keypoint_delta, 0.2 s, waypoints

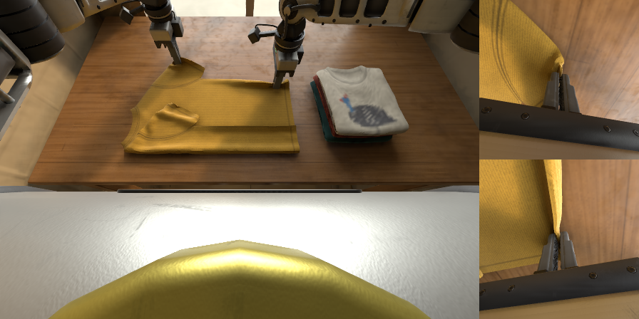R 118 404 418, 0 100 0, 0 0 100, 6. L -207 392 512, 0 100 1, 0 -1 100, 4. Base. Head 0 69. Camera 1223, 0 93 36, 100 0 0

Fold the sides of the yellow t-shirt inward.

R499492498500500505500500495 L499481495500499494500499503 B500500500
